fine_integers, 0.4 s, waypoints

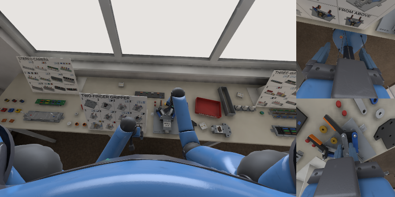R 488 -162 73, 0 0 -100, -53 -85 0, 22. L 283 98 112, 0 0 -100, -4 -100 0, 94. Base. Camera 98 2 886, 51 1 -86, 2 -100 0
48824,-16196,7303,30175,-8713,18,2214,28275,9764,11151,31377,-692,-8,9384,0,0,0

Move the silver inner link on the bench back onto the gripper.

50135,-18559,9633,30615,-7058,51,2614,28253,9756,11158,31378,-692,-3,9384,6,-6,-2
